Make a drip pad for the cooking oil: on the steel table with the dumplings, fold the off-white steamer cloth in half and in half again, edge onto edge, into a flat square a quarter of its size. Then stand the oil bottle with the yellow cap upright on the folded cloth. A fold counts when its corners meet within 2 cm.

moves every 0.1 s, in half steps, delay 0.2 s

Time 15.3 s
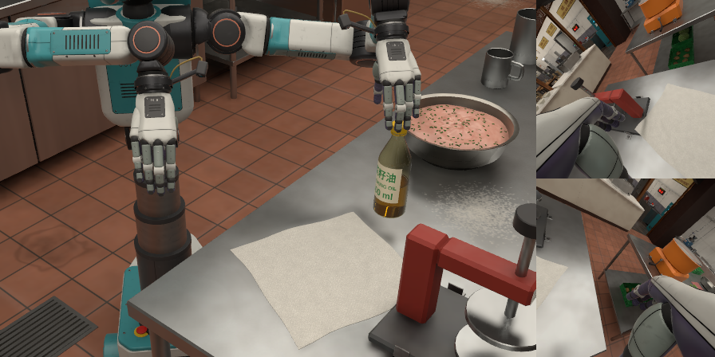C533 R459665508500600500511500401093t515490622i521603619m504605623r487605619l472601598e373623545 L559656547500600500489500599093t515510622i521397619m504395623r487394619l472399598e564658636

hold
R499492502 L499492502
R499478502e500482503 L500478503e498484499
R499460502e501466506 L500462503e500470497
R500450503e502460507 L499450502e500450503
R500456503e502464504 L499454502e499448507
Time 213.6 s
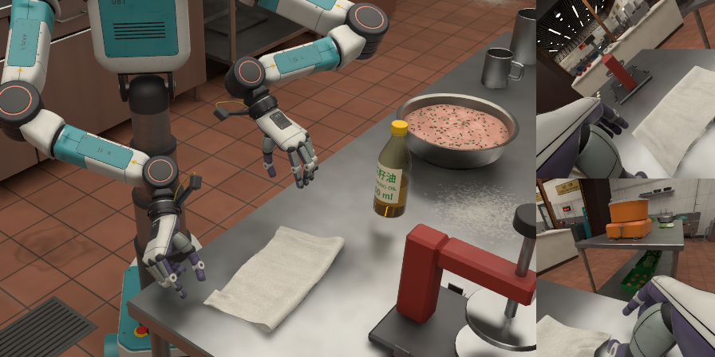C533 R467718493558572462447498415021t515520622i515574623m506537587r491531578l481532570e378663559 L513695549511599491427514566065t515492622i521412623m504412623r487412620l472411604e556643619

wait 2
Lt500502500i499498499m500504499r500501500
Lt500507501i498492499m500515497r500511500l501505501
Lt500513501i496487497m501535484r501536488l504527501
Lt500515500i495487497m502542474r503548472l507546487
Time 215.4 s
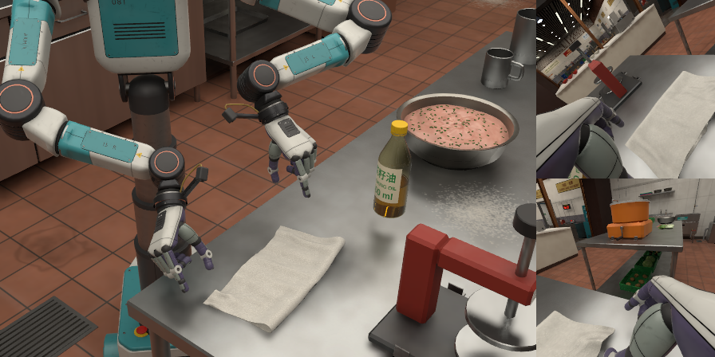C533 R470715497557573463447498415038t515509622i515586623m506537587r491531578l481532570e380662558 L515696541505599491438510578048t515498622i515406621m507464587r491468579l482467570e558640622

R533478538503500505500 L528508422501548514500i500505501
R532478537503500505500 L528508422501548514500i500501500
R530478538505500507500 L528508422501548514500t500502500i500503500
R530478538505498507500 L527508424503548513500t500499500i500501500
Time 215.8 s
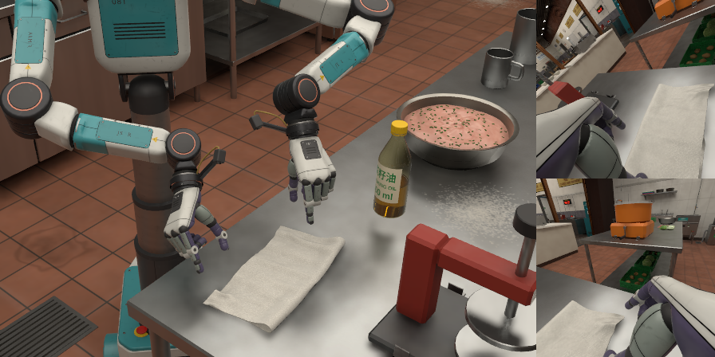C533 R477710506554577465448498415040t515508622i515588622m506537587r491531578l481532570e385660557 L521699525493600495469503595041t515493622i515411622m507464587r491468579l482467570e559637621

R530480536505498504500 L526508425501546511500t500499500
R531484531505500504500e533492498 L522508430501544511500
R534486528503500505500e538490501 L517510436501544511500
R538496516503500505500e545494506 L500516456501542511500
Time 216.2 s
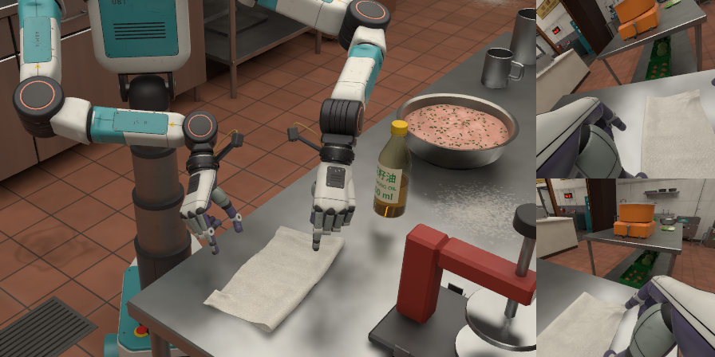C533 R484706514551580468449499414040t515508622i515588622m506537587r491531578l481532570e391660558 L526701508483598502505499600039t515493622i515413622m507464587r491468579l482467570e554639610

R543508502503500505500e551496511 L482524477501540508500
R543516492e551498514 L472528500499534507500
R541522482502500501500 L464526515501526506500
R530520483502500501500 L472520518502518504500
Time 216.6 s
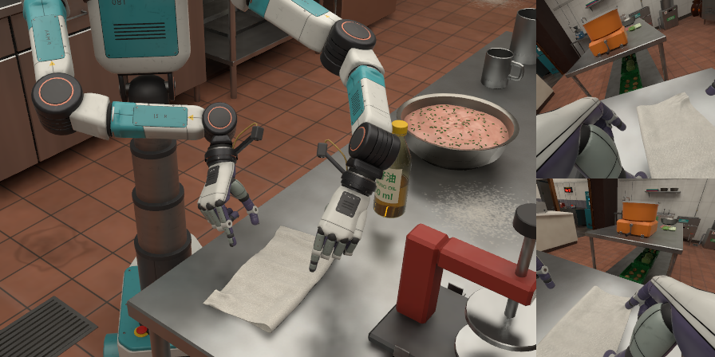C533 R492706517548583471449499414040t515508622i515588622m506537587r491531578l481532570e401658559 L526705499476597511537499593039t515492622i515413622m507464587r491468579l482467570e544645595

R519510490502500501500 L481512513500510503500
R509504495 L489506507500506500500
L495502503500502500500
hold
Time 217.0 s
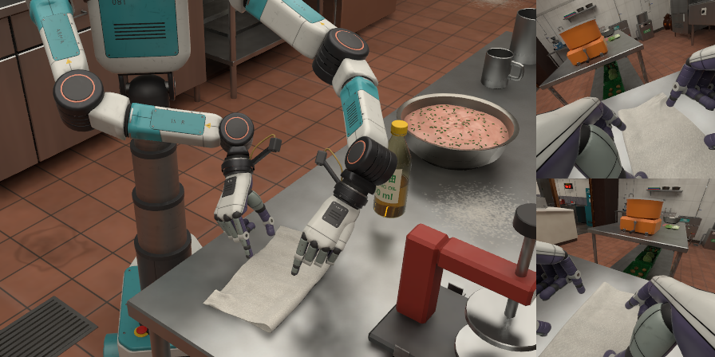C533 R499710514547584472449500414040t515508622i515588622m506537587r491531578l481532570e410658562 L520710501474596515550500587039t515492622i515413622m507464587r491468579l482467570e541648593

L500498500
hold
R497508500 L500506500
R497518500 L500518500
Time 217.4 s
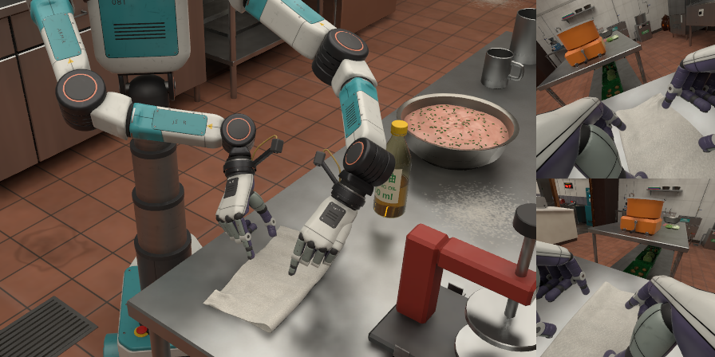C533 R500710514547584472449500414040t515508622i515588622m506537587r491531578l481532570e410658562 L520710502474595515551500586039t515492622i515413622m507464587r491468579l482467570e541648593

R499534502500498500500 L500534500
R499548502 L503546500501500498500
R499548502e506530524 L502548501e480514486
R499540502 L500542500e482510487
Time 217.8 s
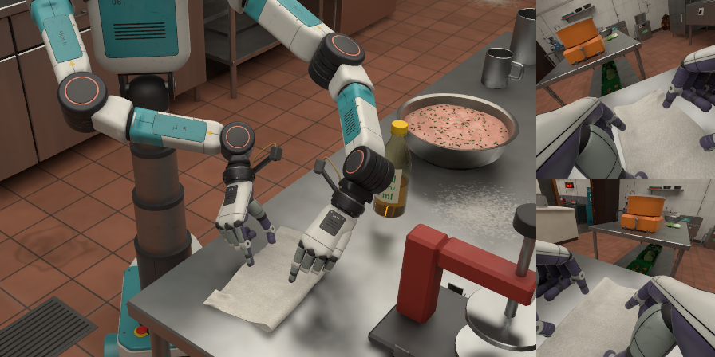C533 R499716514547584472449500414040t515508622i515588622m506537587r491531578l481532570e410660563 L520716502474595515551500586039t515492622i515413622m507464587r491468579l482467570e539650592

R499530502 L500530500
R499518502 L500518500
R499508502 L500508500
hold
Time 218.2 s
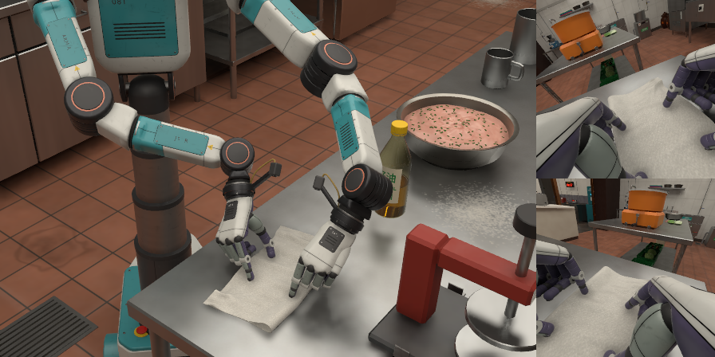C533 R499724514547584472449500414040t515508622i515588622m506537587r491531578l481532570e412665567 L520724502475596516551499586039t515492622i515413622m507464587r491468579l482467570e535653589

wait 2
R500502500t498499500 L500502500
R500504500 L500506500
L499510502t499500500
R500506500 L499512502t499500500
